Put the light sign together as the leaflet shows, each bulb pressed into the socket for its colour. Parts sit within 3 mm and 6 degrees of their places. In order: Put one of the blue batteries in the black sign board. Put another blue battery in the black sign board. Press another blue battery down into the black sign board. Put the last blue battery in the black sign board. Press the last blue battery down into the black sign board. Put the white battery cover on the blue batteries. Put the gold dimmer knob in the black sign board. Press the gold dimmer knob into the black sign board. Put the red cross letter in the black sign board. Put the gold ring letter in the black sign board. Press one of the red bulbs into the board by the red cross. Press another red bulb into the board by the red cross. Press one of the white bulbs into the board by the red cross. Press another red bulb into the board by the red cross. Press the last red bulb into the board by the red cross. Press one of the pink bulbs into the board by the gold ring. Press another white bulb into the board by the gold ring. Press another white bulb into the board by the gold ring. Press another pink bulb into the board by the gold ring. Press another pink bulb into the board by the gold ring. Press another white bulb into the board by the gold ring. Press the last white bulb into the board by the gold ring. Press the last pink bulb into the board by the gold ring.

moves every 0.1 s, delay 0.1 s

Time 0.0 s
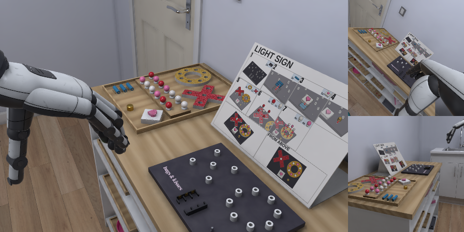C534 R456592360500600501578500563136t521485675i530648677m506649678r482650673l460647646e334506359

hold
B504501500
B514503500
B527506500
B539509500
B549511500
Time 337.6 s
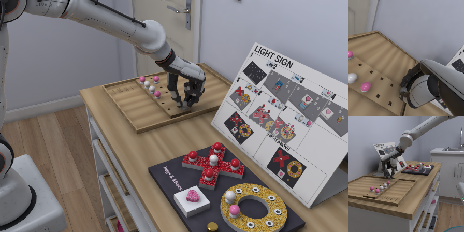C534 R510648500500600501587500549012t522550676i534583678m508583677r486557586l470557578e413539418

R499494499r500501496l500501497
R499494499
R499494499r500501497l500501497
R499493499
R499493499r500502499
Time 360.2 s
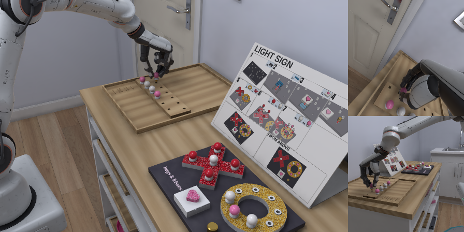C534 R483644550500600500588500548013t521548676i534581678m509582678r486559580l469558573e412548442

R500493499
R500494499
R500493499
R500493498
R500493498
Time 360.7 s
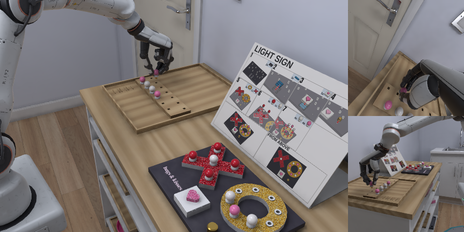C534 R483641550500600501587500548013t521548676i534581678m509582678r486560580l469559572e411547441

hold
hold
hold
hold
R503492492
R506486483
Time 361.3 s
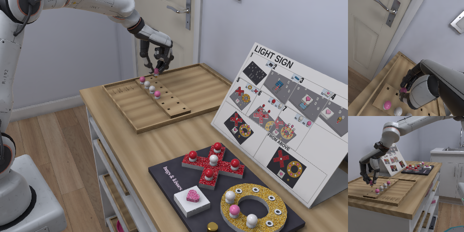C534 R483640550500600500588500548013t521548676i534581678m509582678r486560580l469559572e411547440

R510484469t501516495m500492496r500501499
R513488458t501515496m500492497
R514491451500502501500t501516495
R513492451500504501500t501518494i498491497m499491496
R513493451500505500500t502520493m499489495
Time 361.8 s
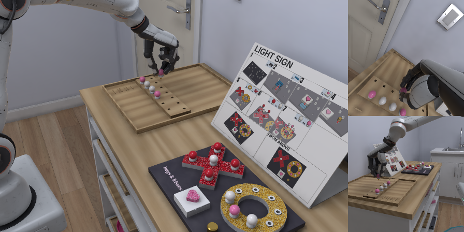C534 R489634532500600501588500548012t521548676i534581678m509582678r486561579l469559572e409541428

R513494452499505500500t502521493i498490496
R513496452499504500500i498489496
R513497450499504500500
R513497450499504500500
R514496451499505500500
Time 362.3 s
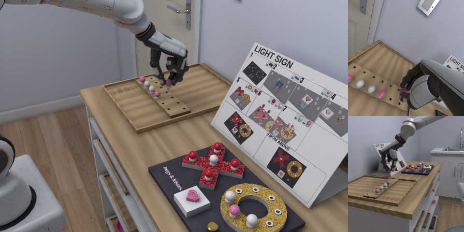C534 R497631506500600502592499540012t521549676i534581678m508582678r486561579l469559572e403536413

R515496451499505500500
R515496452499504500500
R516498452499504500500
R516499452499504500500
R517499453499505500500
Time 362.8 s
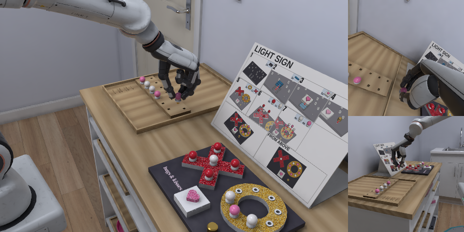C534 R506630480500600502595500533012t521549676i534581678m508582678r486561579l469559572e397534404

R518499454499505500500
R519499455499504500500
R520500455499504500500
R519501456499504499500
R520502455498505499500
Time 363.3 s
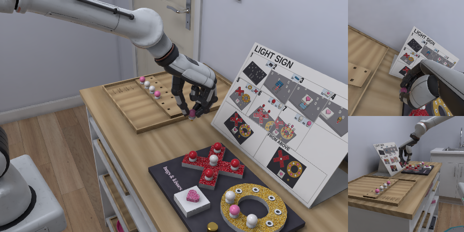C534 R516630455499600502597500525012t521549676i534581677m508582678r486561579l469559572e395534400

R521501456499505500500
R521500456499504500500
R521499455499504499500
R520499454499504499500
R519500454499504499500
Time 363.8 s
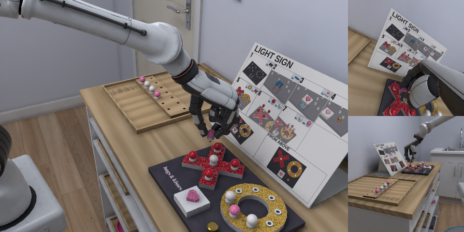C534 R528631430499600502598500517011t521549676i534581677m508582678r486561579l469559572e399534400

R519501454499504499500
R519503455
R519505456
R515512462m500488494
R510517472
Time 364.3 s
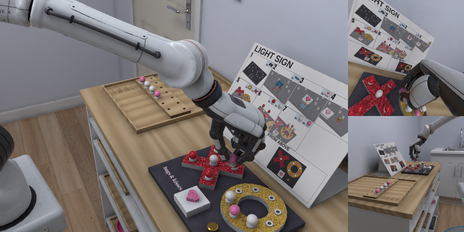C534 R539632405499600502599500513011t521549676i534581677m508582678r486561579l469559572e408535398

R505519485
R501515495
R499509500
Rt501514496i498493498m499491496
Rt501513496
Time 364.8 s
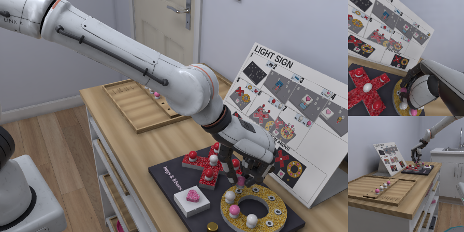C534 R542640397500600501599500513011t521548676i534581677m509582677r486561579l469559572e414537396

R499499500
hold
R500500501498500501500
R500501502497500503500
R500501503497500503500
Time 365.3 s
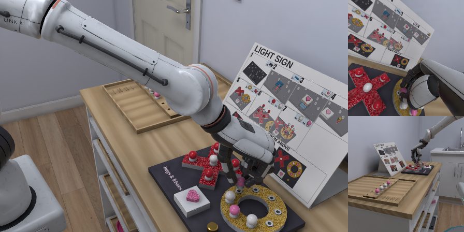C534 R542641397499600500599501512012t521548676i533581678m508581677r486561579l469559572e414537396

R500501502497500502500
R499501501
R499501501
hold
hold
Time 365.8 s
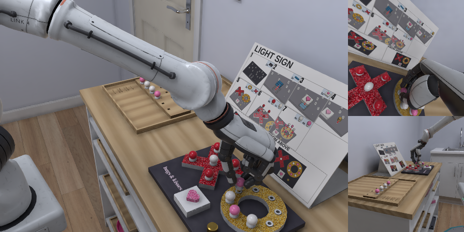C534 R542642398496600496599504512012t521548676i533581678m508581677r486561579l469559572e416537397

hold
hold
hold
R499500501
hold
hold
R499499500
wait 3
R500500499
R500501499
hold
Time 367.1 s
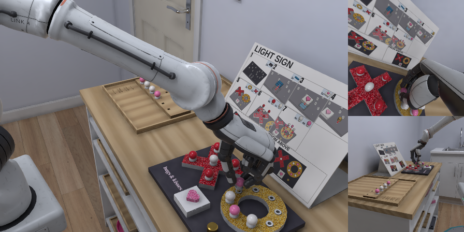C534 R542642398496600496599504512012t521548676i533581678m508581677r486561579l469559572e416537397

R499501500
R499502500
R499503500t500515496
Rt500517495i498492497m500491496
R499504500t501520494i498491496m500490495
Rt501521493i498490496m500489495
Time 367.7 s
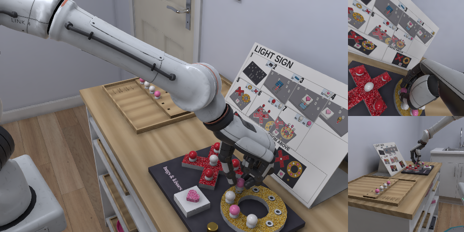C534 R542642398497600496599504512012t521548676i533580678m508581677r486561579l469559572e416537397

R500499500i498491497
R499499500
R499500500
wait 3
Rt501518495i498491497m500490496
R499501500
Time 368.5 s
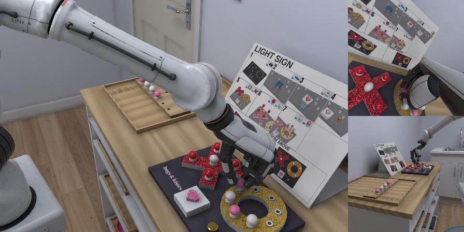C534 R542642398496600496599504512012t521548676i533580678m509581677r486561579l469559572e416537397

R499502500t502522493i498490496m499488494
R499503500t502525491i498489495m499487493
Rt502528490i498487495m499486493
hold
R499502500
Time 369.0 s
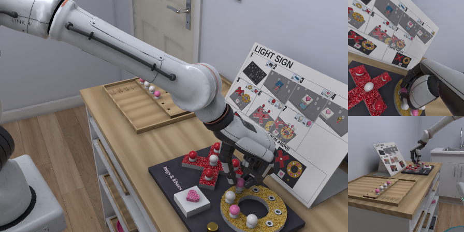C534 R542643398496600496599504512011t521548676i534580677m509581677r486561579l469559572e416537397

R499501500t503528490
hold
R499500500
R499500501
hold
R500499501
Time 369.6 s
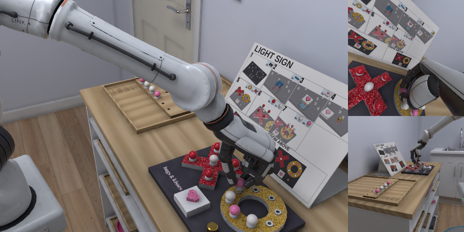C534 R542642398496600496599504512011t521548676i534579677m509581677r486561579l469559572e416537397

Rt502525491i497489496m499487494
R499500500t502520494i497492497m499490495r499501499
R499502499t502519494
R499503499
R499504499t502521493m500489495
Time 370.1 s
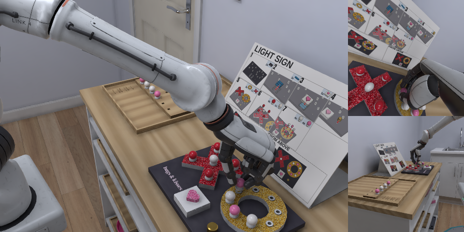C534 R543643399496600496599504512011t521548676i533580677m508581677r485561579l469559572e416537397

R499504500t503524492i498489496m500488494
R499504500501500501500t503527491i498488496m499487494
R499504499t503528490i497487495m499486493
R499505499
R499506500
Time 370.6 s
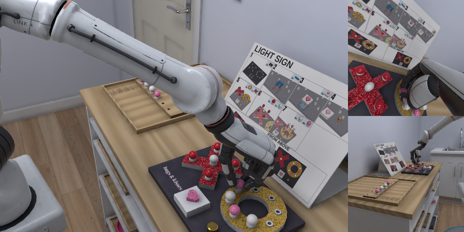C534 R543644398496600497599505512011t521548676i534580677m508581677r485561579l469559572e417538397

R499507500
R499507499
R498507499500500501500
R498506500
R499506500500500501500
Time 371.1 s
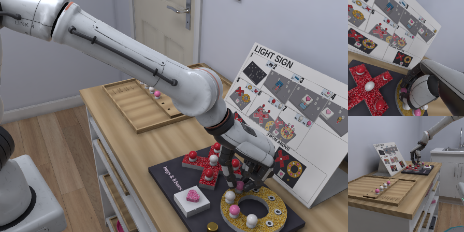C534 R542645398495600497599505512011t521548676i533580677m509581677r485561579l469559572e418538397

R498507499501500501500
R498508499
hold
R498509500
hold
R500500500500500500500
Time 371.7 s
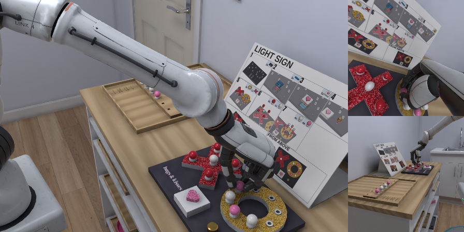C534 R543645398495600498599505513011t521548676i533579677m509580676r485561579l469559572e418538396

hold
hold
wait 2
R500498500t502518495i499493498m500492497
R500495500t500503499i500499499m500499499
R500493500t500499500i500501500m500501500l500500501
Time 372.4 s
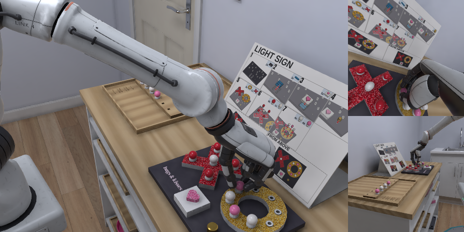C534 R543645398495600498599505513012t521547677i534580678m509581677r485561579l469559572e418538396

R500492500t500499500i499501500l500500501
R500490500t500498500i500502500m500502500l501500500
R499490499t500497500i500504500m500503500r500500501l501500500
R499488499t500493500i500510501m500509501r500499502l500499502
R499487499t500495500i500509501m500509501r500497509l501497508
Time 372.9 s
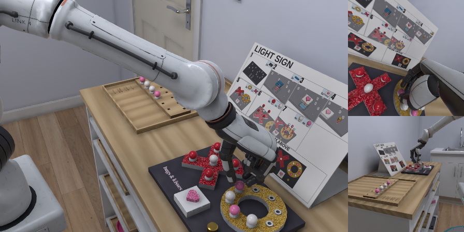C534 R543640398495600498599505512018t521544677i533584677m509584677r485561580l469559573e416537397

R499491500i500507500r500498506l501498505
Rr500498509l502497505
Rr500499507l501498504
Rr501498505
R499499501r500500503l501500503
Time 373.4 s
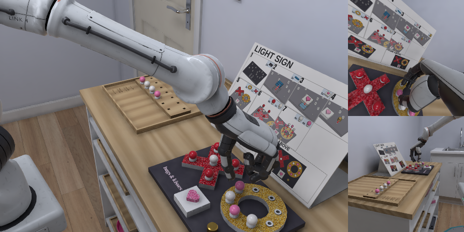C534 R543638398495600498599505513031t521540677i533592678m509592678r486557592l470555582e415537397

R495495508
R491491518l500501502
R486491530500499500500
R482495539500498500500
R478497544500496500500
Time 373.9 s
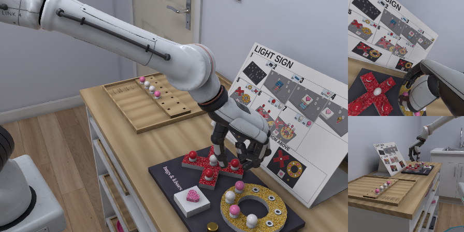C534 R538635408495600498599505513031t521540677i533592678m509592678r486557594l470555585e411536398

R477497545501495500500
R478498545501495500500
R479500545501495500500
R479499544501494500500
R478498543502494500500
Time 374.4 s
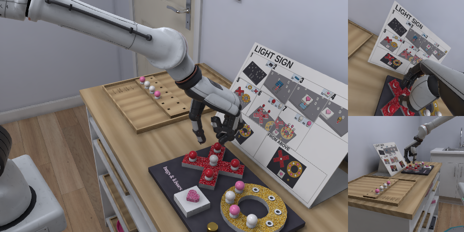C534 R526634433497600498597504522031t521540677i533592678m509592678r486557594l470556585e402534400

R478498544502495500500
R478498545502495500500
R479499545501495500500
R479500545501495500500
R480500546502494500500
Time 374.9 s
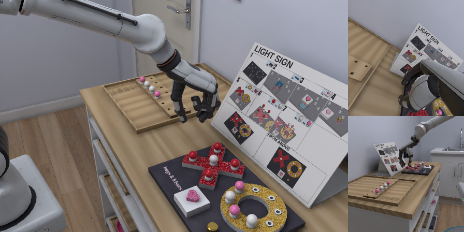C534 R514634457498600498595502532031t521540677i533592678m509592678r486557594l470556585e397534401

R480500546502494500500
R480500544502495500500
R478501544502495500500
R478502544501494500500
R479503544501494500500
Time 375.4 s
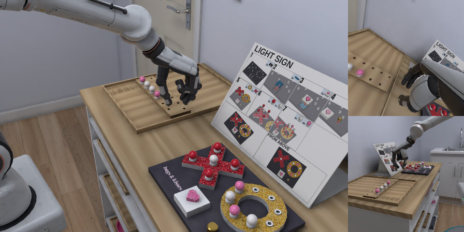C534 R502634483499600499591501541031t521540677i533592678m509592678r486557594l470556585e398534404

R479504544502495500500
R479505544502495500500
R479505544
R479506543
R483509537501499500500
